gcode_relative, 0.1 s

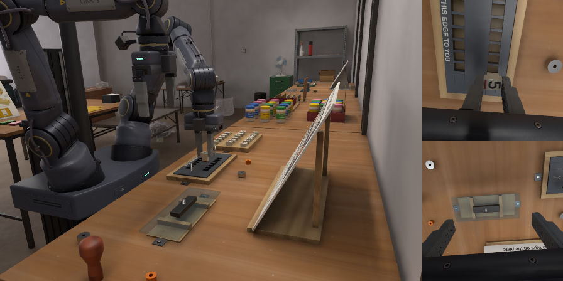R 422 -216 255, 0 0 -100, 0 100 0, 110. L 429 21 75, 0 0 -100, 100 -2 0, 24. Base. Camera 798 -828 361, -37 89 -26, 93 37 -4

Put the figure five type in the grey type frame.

T2 G91 G1 X0.0 Y0.0 Z-9.0 A0.0 B0.0 C0.0 S12.5
